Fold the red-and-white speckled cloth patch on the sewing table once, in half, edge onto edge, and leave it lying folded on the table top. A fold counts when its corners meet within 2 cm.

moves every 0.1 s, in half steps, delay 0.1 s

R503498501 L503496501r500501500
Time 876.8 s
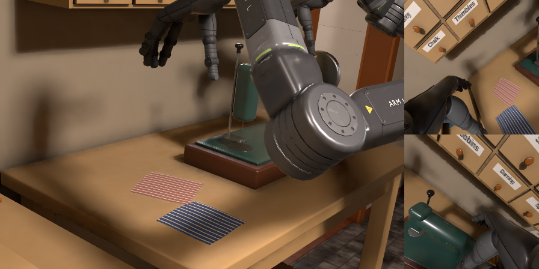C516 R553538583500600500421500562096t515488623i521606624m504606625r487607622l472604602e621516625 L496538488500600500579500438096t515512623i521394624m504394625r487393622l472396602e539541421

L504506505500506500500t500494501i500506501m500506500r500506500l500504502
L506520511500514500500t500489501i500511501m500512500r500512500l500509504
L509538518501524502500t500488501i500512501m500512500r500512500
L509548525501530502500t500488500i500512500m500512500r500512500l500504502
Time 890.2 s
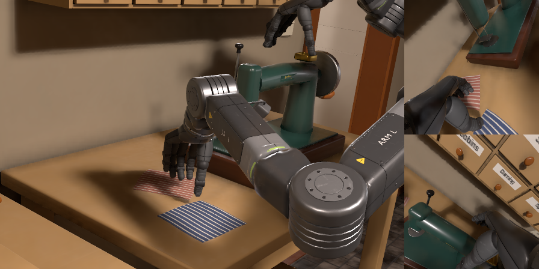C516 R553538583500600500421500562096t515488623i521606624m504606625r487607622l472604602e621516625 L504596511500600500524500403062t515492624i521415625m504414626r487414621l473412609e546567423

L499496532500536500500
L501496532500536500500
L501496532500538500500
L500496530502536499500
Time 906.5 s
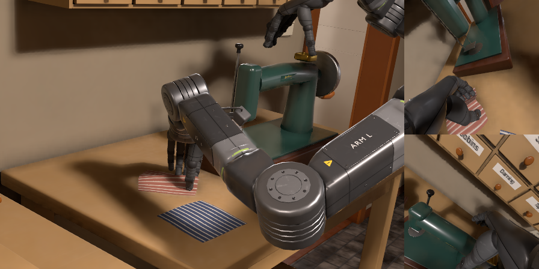C516 R553538583500600500421500562096t515488623i521606624m504606625r487607622l472604602e621516625 L503602523499600500491500400027t517473625i521432626m504431626r487432622l471430611e539574437

Lt501495498l501504499
Lt501494498
Lt500498500
Lt500501501
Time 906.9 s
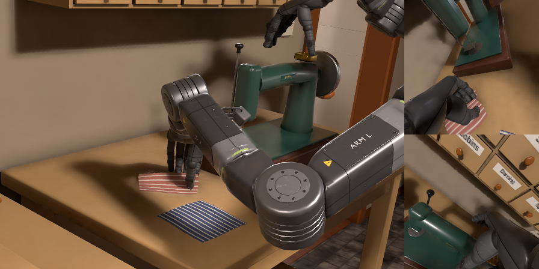C516 R553538583500600500421500562096t515488623i521606624m504606625r487607622l472604602e621516625 L503602524500600501491501400017t517468624i521437625m504437625r487436622l472434610e539574437

Lt500502501
hold
Lt500502500
L502498499500500500500
hold
L504498499
L506496498498502501500
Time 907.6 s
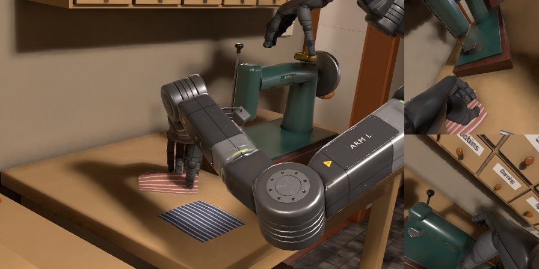C516 R553538583500600500421500562096t515488623i521606624m504606625r487607622l472604602e621516625 L503602523500600501491501400018t517470624i521437625m504437625r487436622l472434610e539574437

L504494499
L502490499
L502488499
L503482501
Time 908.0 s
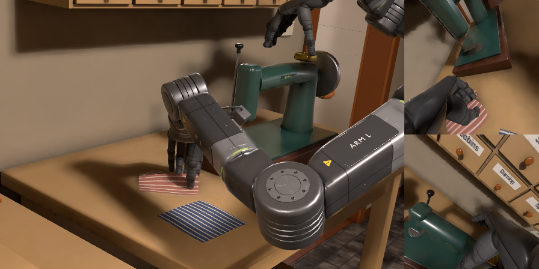C516 R553538583500600500421500562096t515488623i521606624m504606625r487607622l472604602e621516625 L503601523500600500491500400018t517470624i521437625m504437625r487436622l472434610e538573437

L503478501
L502474499
L504474499
L504482499
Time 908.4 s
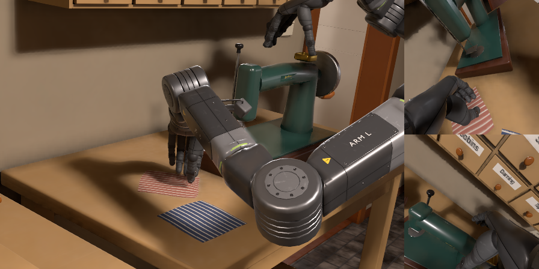C516 R553538583500600500421500562096t515488623i521606624m504606625r487607622l472604602e621516625 L503597523500600500491500400018t517470624i521437625m504437625r487436622l472434610e537572437

hold
hold
L489498504t498505500i500495500m500495500r500495500l501495500
L477498508t498510500i500490500m500490500r500490500l501490500
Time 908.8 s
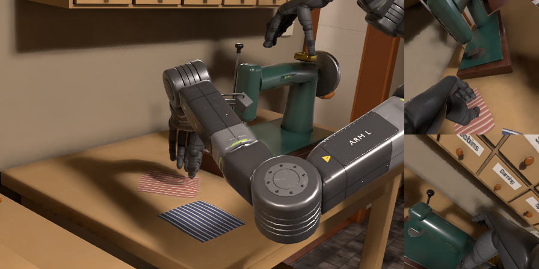C516 R553538583500600500421500562096t515488623i521606624m504606625r487607622l472604602e621516625 L503595523500600500491500400021t517471624i521436625m504435625r487435622l472433610e537571438

L470502511t498515500i500485500m500485500r501489500l500487500
L470504511r500489500l500489500
L474512509
L481520507
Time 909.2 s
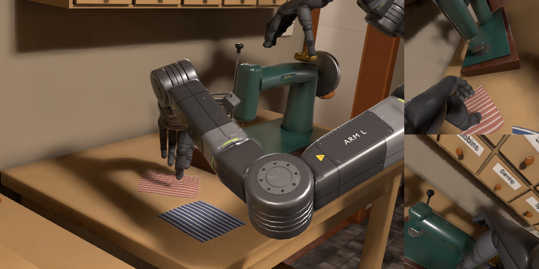C516 R553538583500600500421500562096t515488623i521606624m504606625r487607622l472604602e621516625 L497596525500600500490500400049t515485624i521421625m504421625r488422622l472419610e535572443

L489524504
L496520501
L500510500
hold
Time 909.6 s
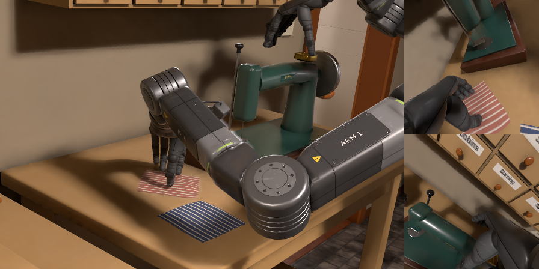C516 R553538583500600500421500562096t515488623i521606624m504606625r487607622l472604602e621516625 L494601526500600500490500400051t515486624i521421625m504420625r487420622l473418610e535574444

hold
L502498499
L502500499
L502502499
L502502499
